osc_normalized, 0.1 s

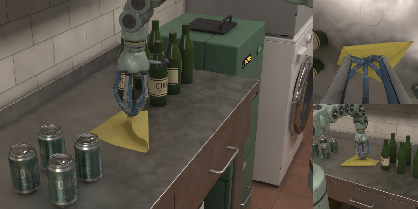R 670 38 48, 5 1 -100, 53 85 3, 2, tips 0 -5 193, 6 -2 193, 4 5 193, -6 8 191, -6 -2 193. Camera -25 1277 711, 40 -82 -41, -90 -44 0

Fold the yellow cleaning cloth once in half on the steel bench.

[0.060, 0.005, -0.003, 0.018, -0.051, -0.091, 0.42, 0.000, 0.000, 0.000, 0.000, 0.000, 0.000, 0.000, 0.000, 0.000, 0.000, 0.000, 0.000, 0.000, 0.000, 0.000]
